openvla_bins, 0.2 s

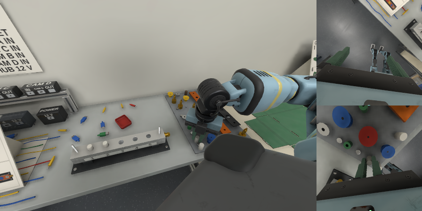R 155 126 484, 0 76 65, 89 29 -35, 16. L -399 154 51, 0 77 64, 77 -41 49, 110. Base. Head -40 40. Camera 442, 0 -77 -64

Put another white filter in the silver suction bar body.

128 124 124 128 128 128 20 128 128 128 128 128 128 255 128 128 128 128 128
